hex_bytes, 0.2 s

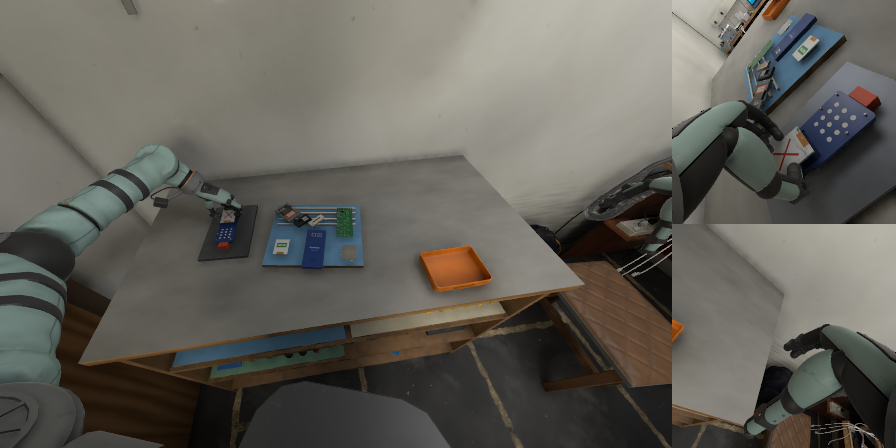R 482 291 247, 0 100 0, 15 0 99, 81, tips 13 -10 103, 18 89 104, 3 90 105. L -321 472 447, 0 100 0, -100 0 -9, 21, tips 14 -16 91, 14 -61 92, 5 -37 58. Base. Head 8 41. Camera 509, -1 75 66, 100 2 0

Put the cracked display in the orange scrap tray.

8008008008008008000008008008008008008008008008008307796D2800800800ED37F38048008008008008007FF7EB800800800800800
